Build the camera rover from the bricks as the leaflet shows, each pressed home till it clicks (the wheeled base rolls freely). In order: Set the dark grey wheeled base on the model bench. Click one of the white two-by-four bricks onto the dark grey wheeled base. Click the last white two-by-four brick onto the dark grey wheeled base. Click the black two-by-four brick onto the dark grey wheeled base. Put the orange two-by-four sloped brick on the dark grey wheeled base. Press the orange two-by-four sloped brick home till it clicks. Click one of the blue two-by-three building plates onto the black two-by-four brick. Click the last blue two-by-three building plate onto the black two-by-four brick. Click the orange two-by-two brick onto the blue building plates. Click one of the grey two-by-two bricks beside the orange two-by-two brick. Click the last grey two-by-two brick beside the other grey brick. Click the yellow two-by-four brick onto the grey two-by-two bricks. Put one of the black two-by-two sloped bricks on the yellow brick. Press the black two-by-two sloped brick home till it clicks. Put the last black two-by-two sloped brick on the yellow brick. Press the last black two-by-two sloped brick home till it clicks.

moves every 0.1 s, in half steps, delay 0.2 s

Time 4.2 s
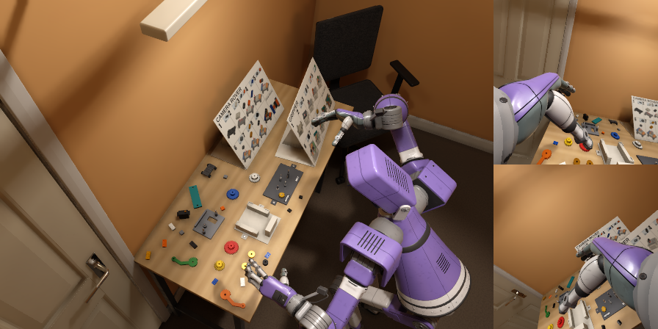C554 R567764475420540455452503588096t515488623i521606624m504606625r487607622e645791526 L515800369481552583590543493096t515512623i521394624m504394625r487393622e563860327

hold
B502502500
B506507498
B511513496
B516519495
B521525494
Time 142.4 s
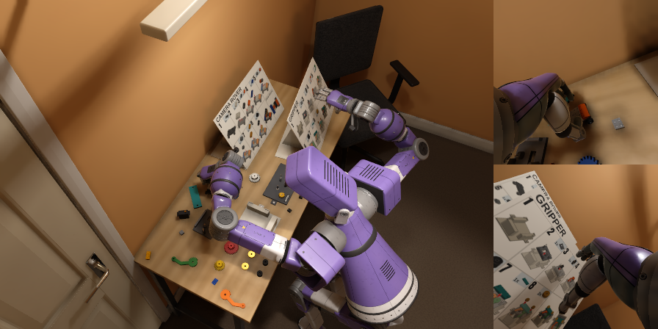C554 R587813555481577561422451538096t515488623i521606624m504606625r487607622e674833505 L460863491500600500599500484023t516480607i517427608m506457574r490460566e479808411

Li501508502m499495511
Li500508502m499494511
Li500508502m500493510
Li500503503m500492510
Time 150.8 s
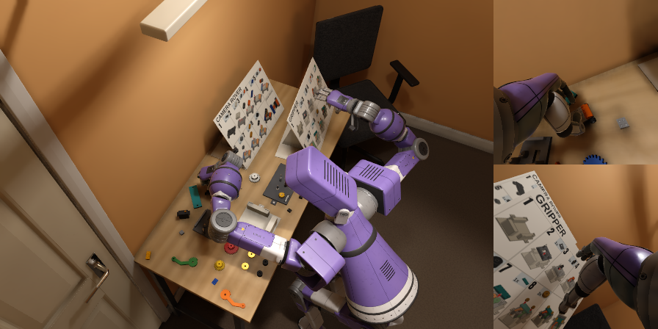C554 R587813555481577561422451538096t515488623i521606624m504606625r487607622e674833505 L460862489500600500599500484012t517473606i518434608m506457574r490460566e478808409

Le497554503
Le501556506
Le503556507
Le506556509
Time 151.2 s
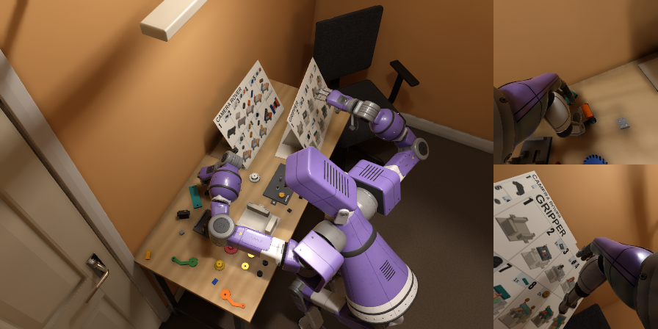C554 R587813555481577561422451538096t515488623i521606624m504606625r487607622e674833505 L460861489500600500599500484012t517473606i518434608m506457575r490460566e477818409

Le508552510
hold
Le503516503
hold
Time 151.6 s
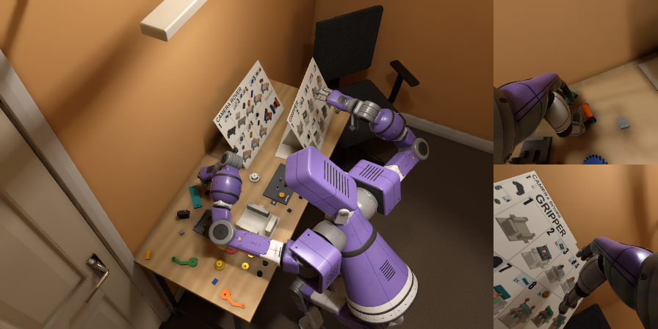C554 R587813555481577561422451538096t515488623i521606624m504606625r487607622e674833505 L460862489500600500599500484012t517473606i518434608m506457575r490460566e478829410

hold
hold
L493484496502506502500t499504501i499496500
L486468491503514505500
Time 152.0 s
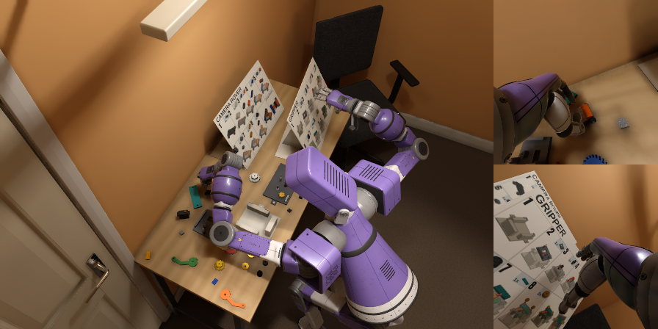C554 R587813555481577561422451538096t515488623i521606624m504606625r487607622e674833505 L460862489500600500599500484012t517473606i518434608m506457575r490460566e478831411

L484466478510522510500
L487474465515530517500t500501500
L489480447517536524500
L493484437517540528500
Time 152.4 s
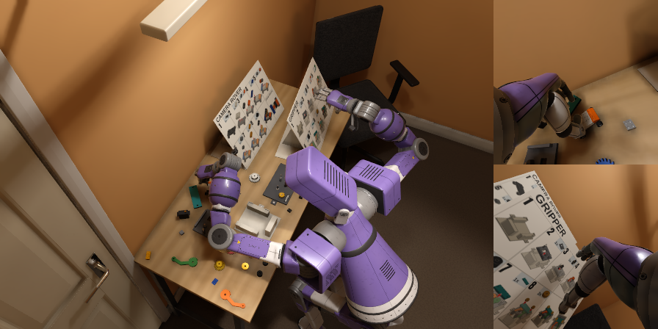C554 R587813556481577561422451538096t515488623i521606624m504606625r487607622e674833505 L457857487496600504597505475018t517476607i517430608m506457575r490460566e476830406

L496490432514542530500
L499494428508542530500e508494365
L500496422502544531500
L501496420496546530500
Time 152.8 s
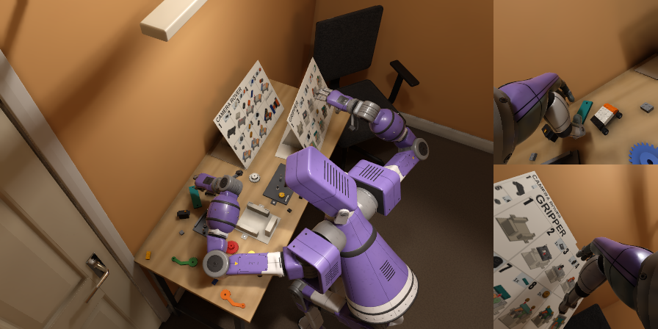C554 R587813555481577561422451538096t515488623i521606624m504606625r487607622e674833505 L455853475479596519582528450018t517476607i517430608m506457575r490460566e473832380

L502500415490546529500
L502502413484544525500
L504504413479544522500
L505506411474544517500
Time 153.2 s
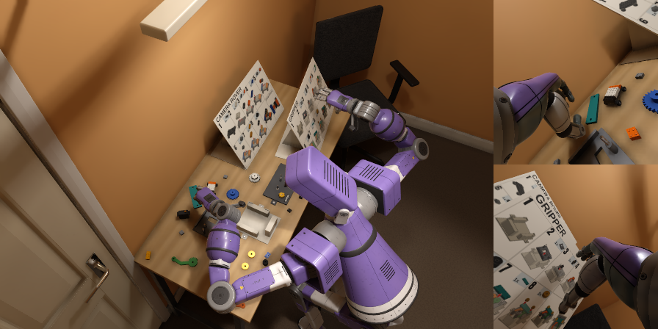C554 R587813555481577561422451538096t515488623i521606624m504606625r487607622e674833505 L454852457465590527552542426018t517476607i517430608m506457575r490460566e479828351

L505508407471544512500
L505508409470544508500
L505508407469544504500
L506510405467544499500
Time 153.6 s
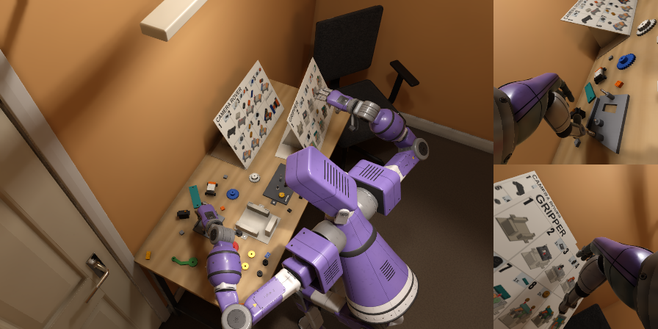C554 R587813555481577561422451538096t515488623i521606624m504606625r487607622e674833505 L455853438460589523519532407018t517476607i517430608m506457575r490460566e492819331

L510514404469546493500e534490473
L512516404470548487500
L515520401475548482500
L517524401480548479500
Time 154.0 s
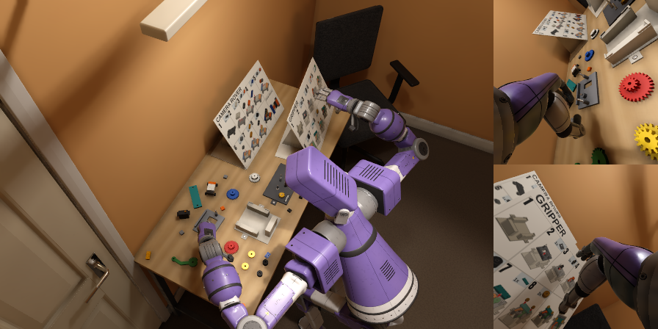C554 R587813555481577561422451538096t515488623i521606624m504606625r487607622e674833505 L457855417464592514487510401018t517476607i517430608m506457575r490460566e502814321

L520528406486546479500
L520532414492540482500
L520534433494528489500
L518530455497518495500
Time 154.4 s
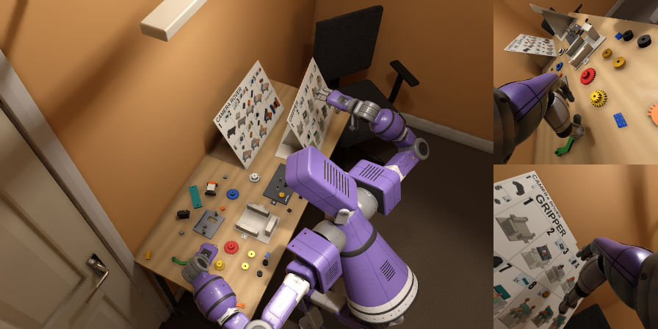C554 R587813555481577561422451538096t515488623i521606624m504606625r487607622e674833505 L461860396480597511454500411018t517476607i517430608m506457575r490460566e506813318

L511522476
L504514491498502498500
hold
L500502500
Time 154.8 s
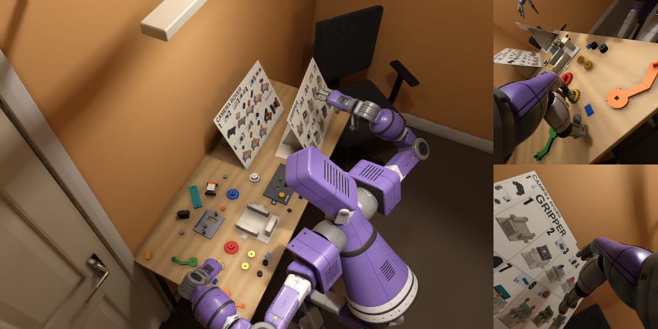C554 R587813555481577561422451538096t515488623i521606624m504606625r487607622e674833505 L464867385485598511441500419018t517476607i517430608m506457575r490460566e509812316

hold
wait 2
L507514497
L511528494
L509528496
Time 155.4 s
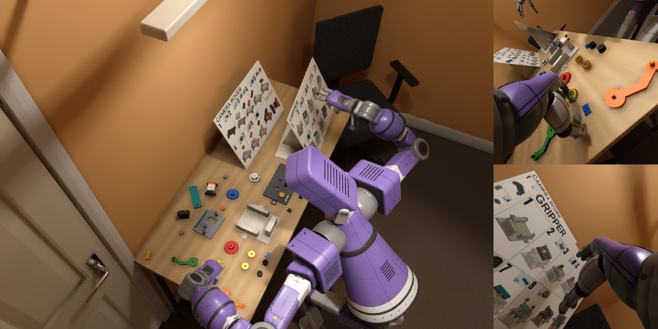C554 R587813555481577561422451538096t515488623i521606624m504606625r487607622e674833505 L464868385486598511441500419018t517476607i517430608m506457575r490460566e509812316

L504524499
L500516500
L500510500
L500504500
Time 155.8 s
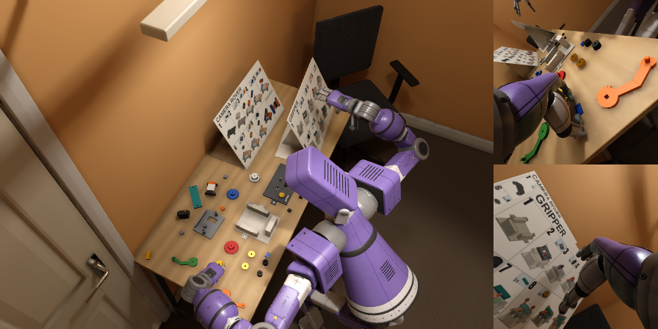C554 R587813555481577561422451538096t515488623i521606624m504606625r487607622e674833505 L466873384486598511441500419018t517476607i517430608m506457575r490460566e510812316

hold
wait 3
Lt501495500i501504501
L498504500
Li500505500
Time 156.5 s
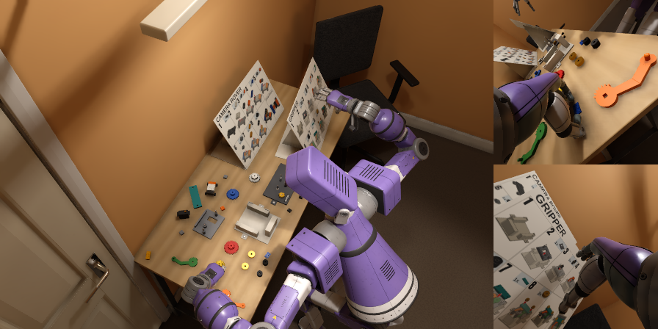C554 R587813555481577561422451538096t515488623i521606624m504606625r487607622e674833505 L466874384486598511441501419018t517476607i517430607m506457575r490460566e510812316

L498504500i500505500
Lt500499500i500504501
Lt500498500i501504501
Lt500501499i500500501
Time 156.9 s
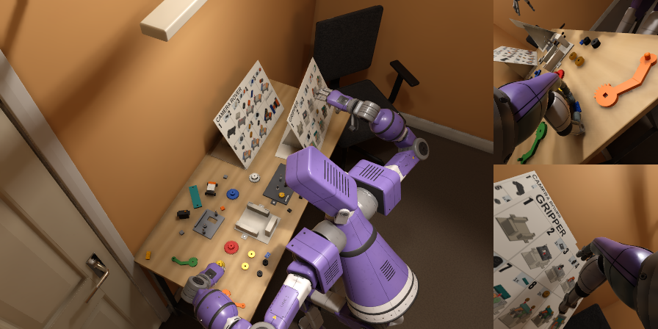C554 R587813555481577561422451538096t515488623i521606624m504606625r487607622e674833505 L466874384486598511441501419010t518471607i518436607m506457574r490460566e510812316

Lt500499499i500502499m500500499r500500499
Lt500496498i500504498m500500497r500500497
Lt500495498i501505498
Lm500500497r500500497
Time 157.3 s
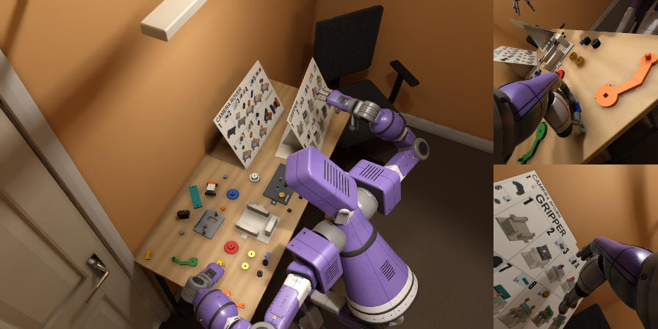C554 R587813555481577561422451538096t515488623i521606624m504606625r487607622e674833505 L466874385486598511441501419010t518472606i518437607m506457574r490460566e510812316

Lm500500497r500500497
Lm500500497r500500497
Lm500500497r500500497
hold
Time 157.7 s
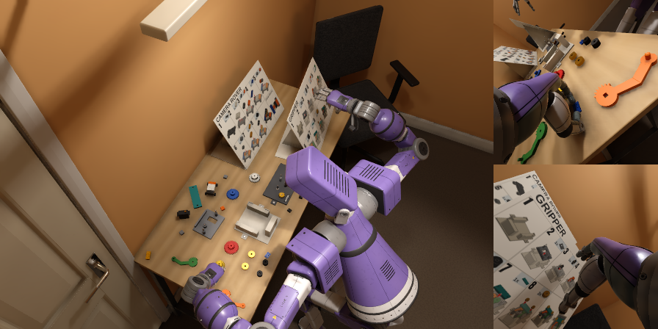C554 R587813555481577561422451538096t515488623i521606624m504606625r487607622e674833505 L466874384486598511441501419010t518471606i518436607m506457570r490459562e510812316

Lm500500497r500499497
L500500500
L500496500m500500497r500499498
L500490500t500497498r500499498
L500484500t499499499i500503499m500499498r500499499
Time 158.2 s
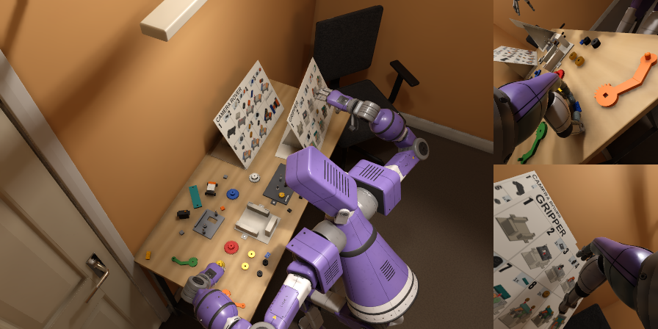C554 R587813555481577561422451538096t515488623i521606624m504606625r487607622e674833505 L466874384486598511441501419009t518471606i518436607m506457566r490459558e510812316

L500482500t499500499m500499500r500500501
L500482500m500499502r500500502
L500486500t500500499
Lt500498499i500503499m500500502r500500502
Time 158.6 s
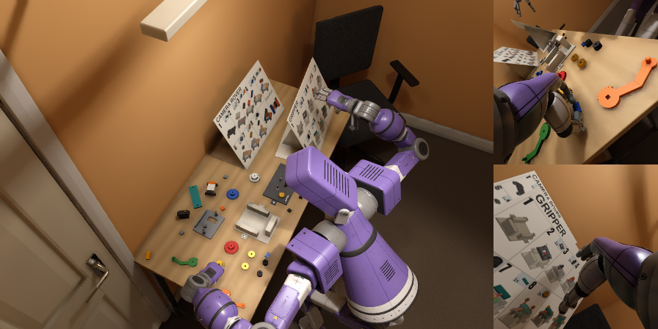C554 R587813555481577561422451538096t515488623i521606624m504606625r487607622e674833505 L466871384486598511441500419010t517471606i518436608m506456563r490458557e510812316

hold
hold
L494484509500498500500e493510503
L487466522500494502500
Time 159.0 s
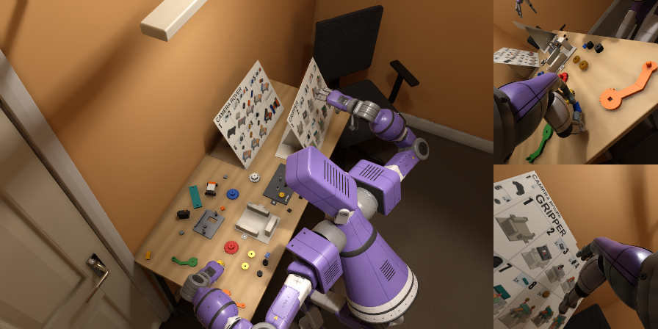C554 R587813555481577561422451538096t515488623i521606624m504606625r487607622e674833505 L466870384486598511441500419010t518471606i518436608m506456566r490458559e510811316

L483458543500482508500
L479460561503472515500
L478462573507466524500
L479468577514462530500t500498499i501505498
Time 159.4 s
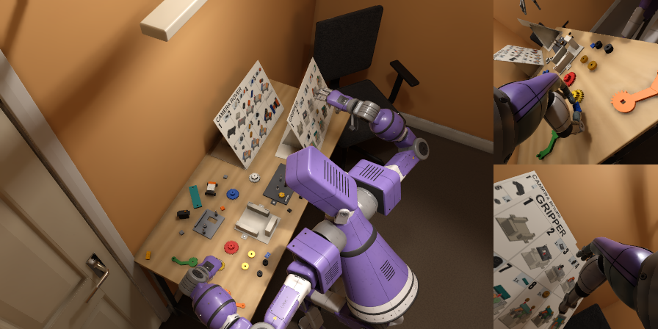C554 R587813555481577561422451538096t515488623i521606624m504606625r487607622e674833505 L463864389483598509446499416010t518471606i518436608m506456566r490458559e509813316

L482474576522460529500t500497499r500500499
L484478574527460526500t500496498i501506497m500500498r500500498
L487484573532462523500
L487486571537464518500t500495497i501507497m500500498r500499498
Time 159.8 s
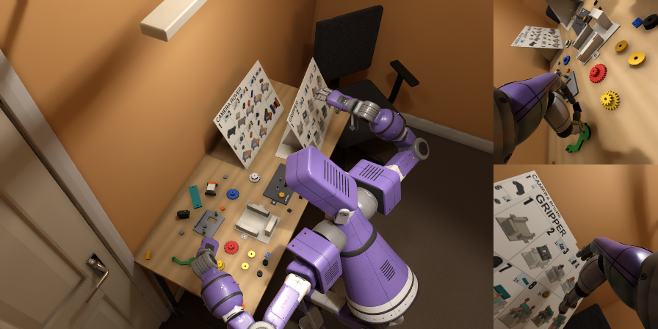C554 R587813555481577561422451538096t515488623i521606624m504606625r487607622e674833505 L458857405463592511472500404010t518471607i518437608m506456566r490458559e508812317

L490488567539468510500m500500498
L492492566538472506500e472532515
L492494568538470502500r500500499e462542523
L489494571540468496500
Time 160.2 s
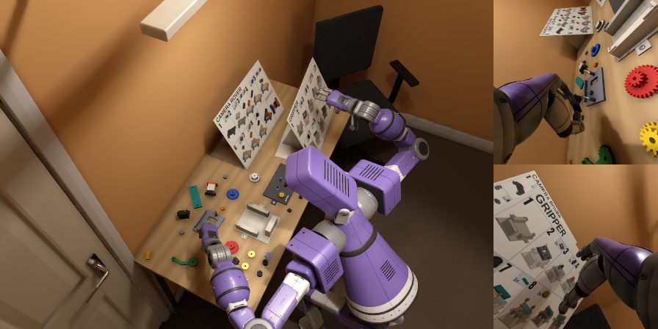C554 R587813555481577561422451538096t515488623i521606624m504606625r487607622e674833505 L455853421448583520498522403010t518471607i518437608m506455564r490457557e505811319

L490494576539466488500
L490494578538466484500
L491496574533464478500
L491500572528462473500
